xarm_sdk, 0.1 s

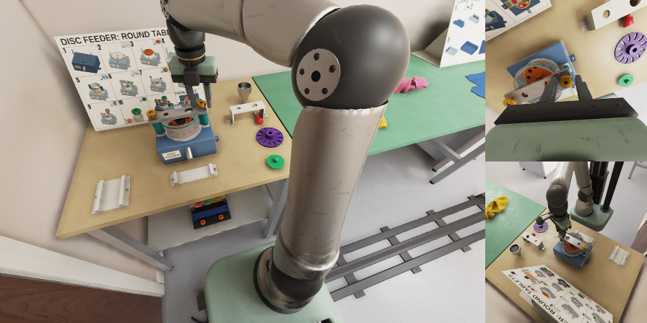R 494 107 159, 0 0 -100, -32 -95 0, 36. Base. Camera 4 128 485, 59 -18 -79, -29 -96 0
arm.set_servo_cartesian([493.9, 106.6, 159.2, 179.8, -0.3, -18.4])
arm.set_gripper_position(278)
base.move(0.0, 0.0, 0.0)

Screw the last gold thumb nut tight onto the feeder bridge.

arm.set_servo_cartesian([494.3, 106.2, 159.1, 179.8, -0.3, 7.5])
base.move(0.0, 0.1, 0.0)
